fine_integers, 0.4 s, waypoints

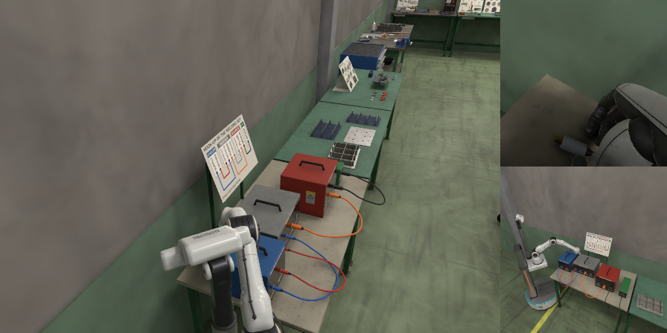R 699 -82 4, -26 6 -96, 77 62 -17, 20, tips 24 37 155, 24 95 156, 9 62 106, -14 57 94, -31 55 84. Base. Camera -497 316 1318, 75 -40 -52, -48 -88 -3
69854,-8245,364,-12692,-25856,908,1965,2388,3741,15459,2445,9507,15615,873,6166,10556,-1378,5701,9400,-3058,5548,8437,0,0,0

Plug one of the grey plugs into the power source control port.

69532,-8171,-596,-12567,-25864,926,1943,2399,3731,15460,2421,9442,15525,872,6176,10577,-1381,5706,9420,-3032,5545,8413,8,0,-3
